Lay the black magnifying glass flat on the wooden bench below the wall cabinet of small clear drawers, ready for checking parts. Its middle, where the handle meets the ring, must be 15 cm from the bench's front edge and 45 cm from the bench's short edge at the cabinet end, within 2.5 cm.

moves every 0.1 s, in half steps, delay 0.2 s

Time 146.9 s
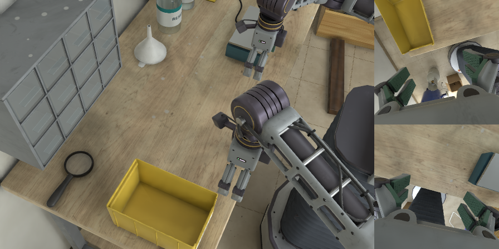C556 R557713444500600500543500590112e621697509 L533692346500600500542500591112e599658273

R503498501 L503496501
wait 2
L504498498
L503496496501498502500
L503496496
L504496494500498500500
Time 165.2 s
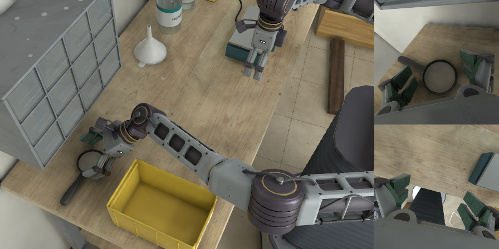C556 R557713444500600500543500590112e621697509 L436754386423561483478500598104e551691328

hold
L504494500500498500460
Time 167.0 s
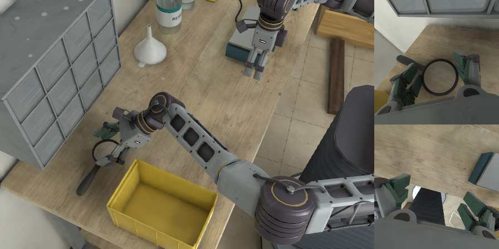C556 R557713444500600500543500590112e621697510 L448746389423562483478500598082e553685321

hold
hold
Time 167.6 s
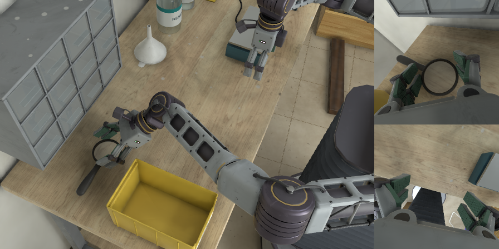C556 R557713444500600500543500590112e621697510 L448745389423562483478500598082e553685321

hold
R509496513e507490510 L518496513500502500500
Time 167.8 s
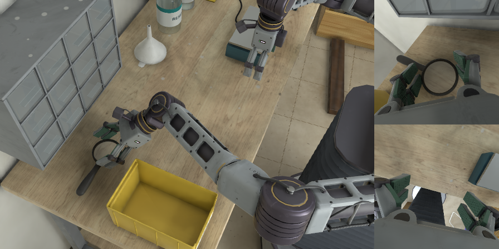C556 R557713444500600500543500590112e621697510 L448745389423562483478500598082e553685321

R515494528e523476527 L535494529500506500500
R522492547e536464540 L551490543498508501500
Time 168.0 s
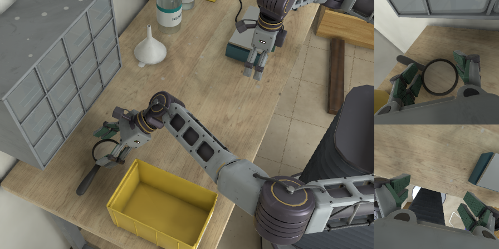C556 R557713444500600500543500590112e622696511 L448745389423562483478500598082e553685321

R526492559e546460546 L564496555498510501500
R525488566e554454549 L569494568500512500500
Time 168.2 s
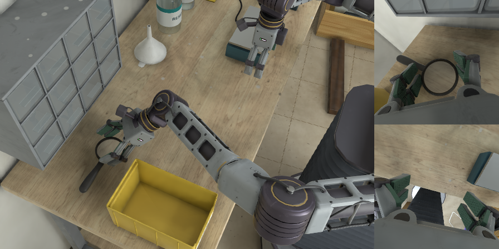C556 R559713448500600500543500590112e626693515 L453745393423562485481500598082e553685321

R529492569e557456545 L576500573500514500500
R530490568e561458540 L580500572500514500500
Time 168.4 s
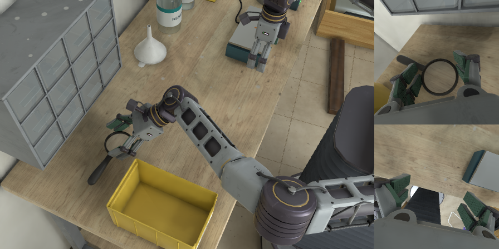C556 R561712455500600500543500590112e632687521 L460745400422561488485500599082e553683322

R529488566e560460534 L582496563500514500500e498494521
R528484564e556466530 L587492554499514498500e498490514
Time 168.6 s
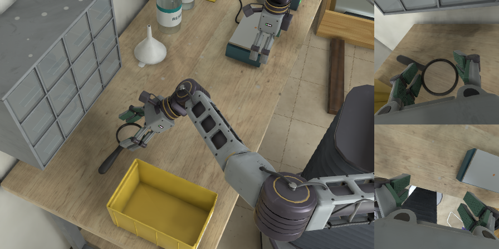C556 R563712461500600500543500590112e636685523 L466745406421561491489500599082e553683323

R527484561e545484526 L591488545500512500500e500488509
R522490547e530500518 L595492536500512500500e502492504
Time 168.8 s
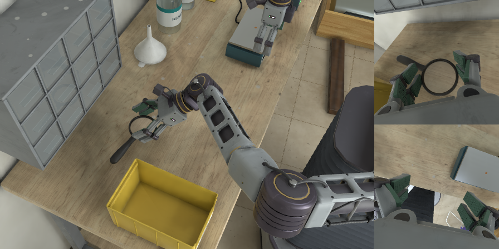C556 R567710470500600500543500590112e646678529 L477745414421561496495500600082e553682324

R516494532 L596492529500514500500e502492499
R510496515 L597492522499514498500e503492496
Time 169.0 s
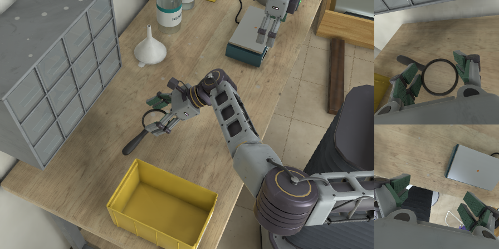C556 R570709476500600500543500590112e651678532 L487744419421561500500500600082e553680324

L598490515499512498500e503492496
L600490511500512500500e504494498
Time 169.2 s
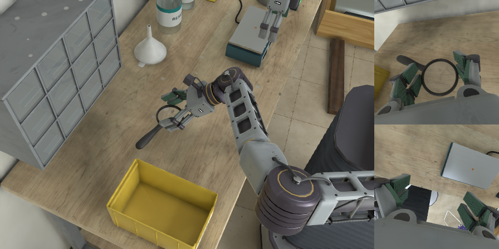C556 R571709479500600499543500590112e652678533 L497744422421561504506500600082e554679323

L604488514500514500500e501490502
L602496515499514498500e498494510
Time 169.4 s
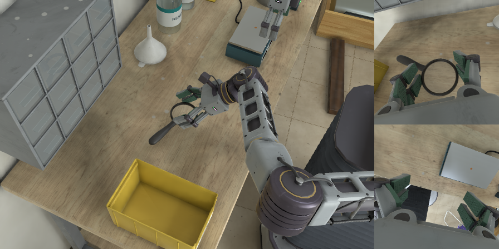C556 R571709479500600500543500590112e652679533 L508743424421561508510500599082e554678322

L597502518500512500500e498496517
L584524515500512500500e494506523
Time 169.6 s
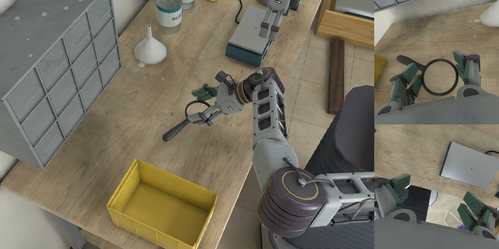C556 R571709479500600500543500590112e652678533 L519742425422561512516500599082e554677323

L565536514500510500500e491514527
L539538509500506500500e492516524
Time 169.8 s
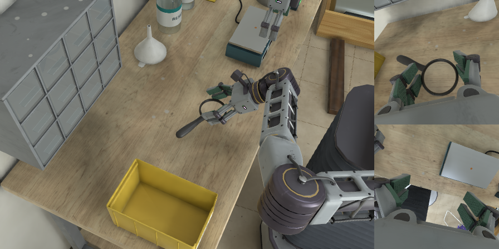C556 R571709479500600500543500590112e652679533 L530744427423561516520500598082e554677325

L519540502e493520517
R502496499 L507528501e495516512
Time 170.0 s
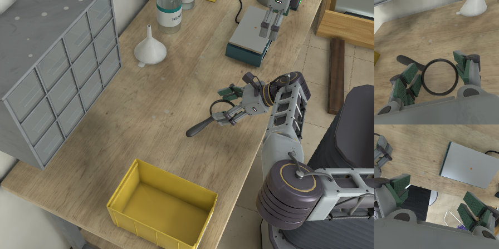C556 R571709479500600500543500590112e652679533 L536748429423561518523500597082e553679328

L503518501e496510509
L502510499
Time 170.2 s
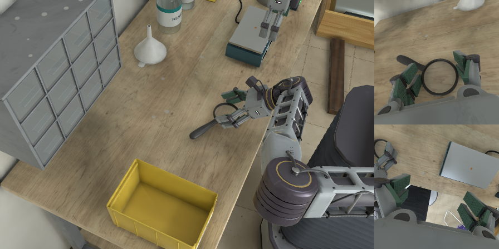C556 R571709479500600500543500590112e652678533 L537752429423561519524500597082e552681329

hold
hold
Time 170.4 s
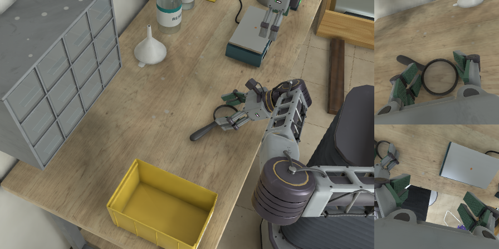C556 R571709479500600500543500590112e652678533 L537754429423562519524500597082e552681329

hold
hold
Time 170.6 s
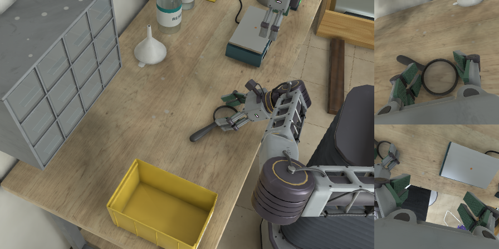C556 R571709479500600500543500590112e652678533 L537755429423562519524500597082e552681329

hold
R504494498 L501498497
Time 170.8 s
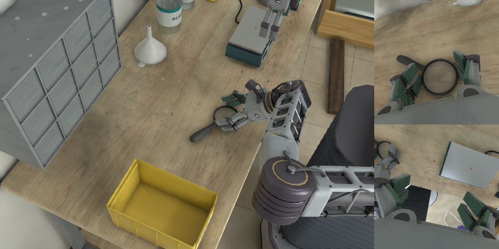C556 R571709479500600500543500590112e652678533 L537755429423562519524500597082e552681329

hold
L501498497
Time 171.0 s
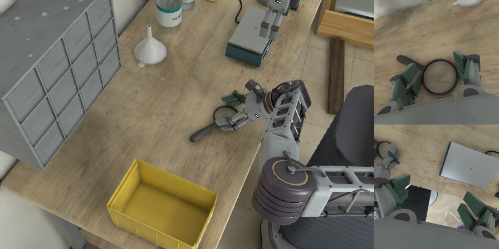C556 R571709479500600500543500590112e652678533 L537755429423562519524500597082e552681329

hold
hold
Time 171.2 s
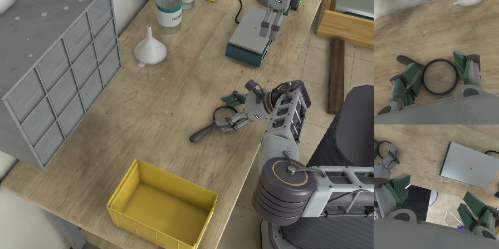C556 R571708479500600500543500590112e652678533 L537755429423562519524500597082e552681329

L502498499500500500522
hold
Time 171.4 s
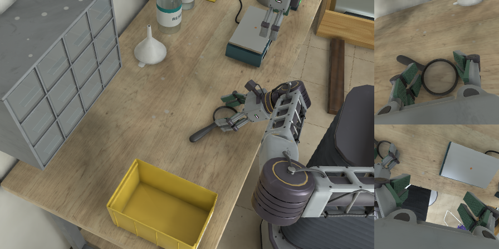C556 R571708479500600500543500590112e652678533 L536755429423562519524500597082e552681329

hold
hold
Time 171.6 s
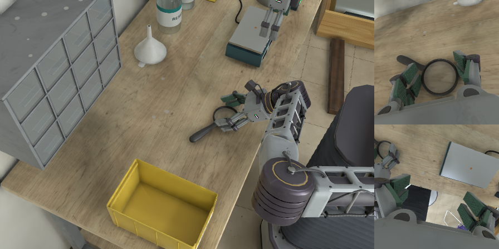C556 R571708479500600500543500590112e652678533 L536755429424562519524500597091e552682329

L502494499
L500480500
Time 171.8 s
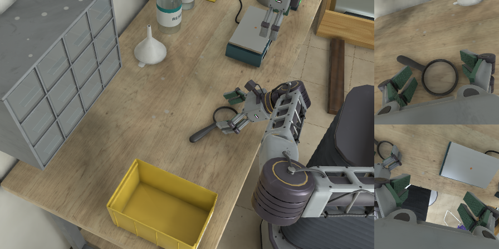C556 R571708479500600500543500590112e652678533 L536755429423562519524500597104e552682329

L502460499
L511436495e509472486
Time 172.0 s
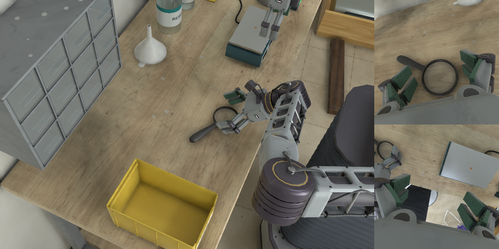C556 R571708479500600500543500590112e652678533 L536754429424562519524500597104e552681329

L520416492e513462482
L539412489e513462486
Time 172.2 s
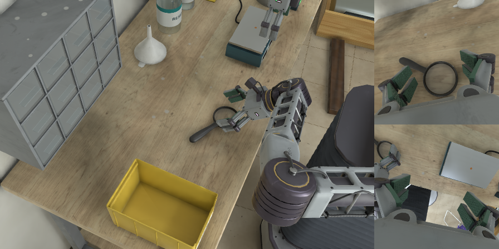C556 R571708479500600500543500590112e652678533 L537749429424562519524500597104e553678327

L554420488e512466492
L553434489e510470497
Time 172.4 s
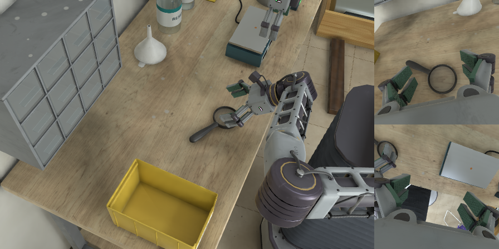C556 R571708479500600500543500590112e652678533 L539740428423562519524500597104e555674325

L542452490
L521472493
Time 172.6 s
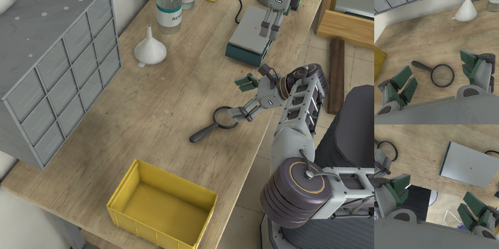C556 R571708479500600500543500590112e652678533 L546732427424562519524500597104e556670324

L507490496
L502498499
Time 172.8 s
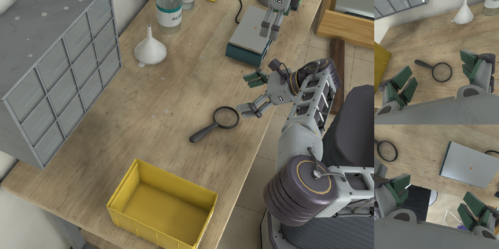C556 R571708479500600500543500590112e652678533 L549728426424562519524500597104e557669324

hold
hold
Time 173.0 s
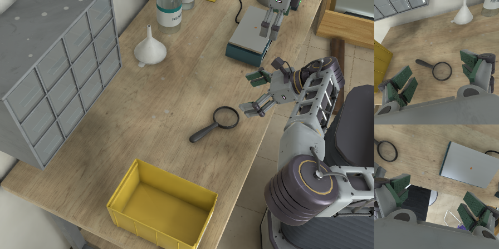C556 R571708479500600500543500590112e652678533 L549727425424562519524500597104e556669324

hold
hold
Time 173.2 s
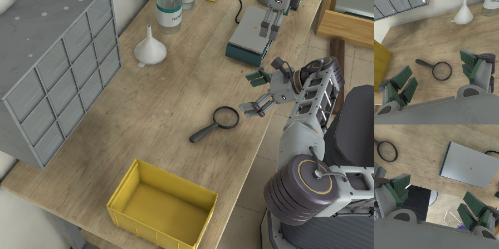C556 R571708479500600500543500590112e652678533 L549727425424562519524500597104e556669324

hold
hold
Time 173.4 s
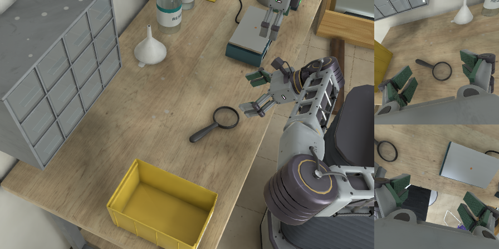C556 R571708479500600500543500590112e652678533 L549727425423562519524500597104e556669324

hold
hold
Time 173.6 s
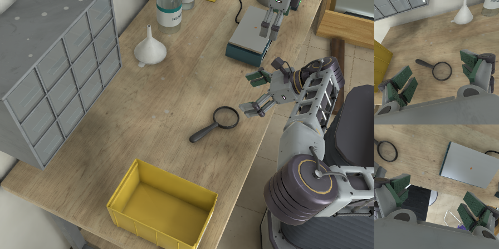C556 R571708479500600500543500590112e652678533 L549727425423562519524500597104e556669324

hold
hold
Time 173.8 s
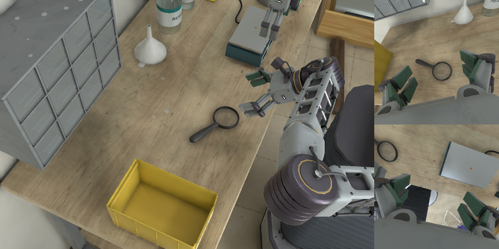C556 R571708479500600500543500590112e652678533 L549727425424562519524500597104e556669324

hold
hold
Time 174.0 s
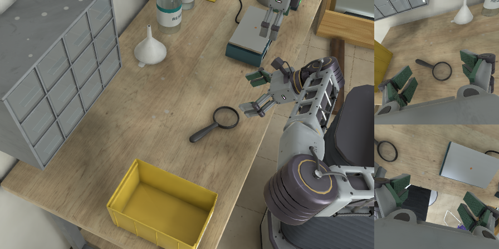C556 R571708479500600500543500590112e652678533 L549727425423562519524500597104e556669324

hold
hold
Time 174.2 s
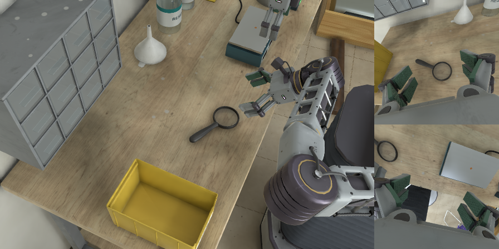C556 R571708479500600500543500590112e652678533 L549727425423562519524500597104e556669324

hold
hold
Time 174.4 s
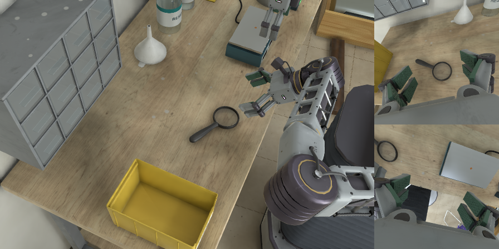C556 R571708479500600500543500590112e652678533 L549727425424562519524500597104e556669324

done
